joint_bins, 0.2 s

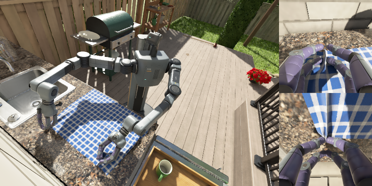R joints 83 110 -79 81 -95 74 107, 433 -820 29, 26 -27 -93, 71 70 0, 0, tips 22 -9 176, 22 10 176, -22 6 177, -22 -6 177. L joints 82 -20 -87 39 -108 23 -82, 717 -487 33, 52 -74 -43, -82 -58 0, 8, tips 22 13 176, 22 -15 176, -22 -20 176, -22 16 176. Torso joints 524. Camera 1010 -460 864, -66 28 -69, 26 96 14

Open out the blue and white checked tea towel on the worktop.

128 128 128 128 128 128 128 0 128 128 128 128 128 128 128 128 128 128 128 128 129 128 127 129 126 128 131 0 128 125 128 128 130 128 128 130 128 128 126 128 128
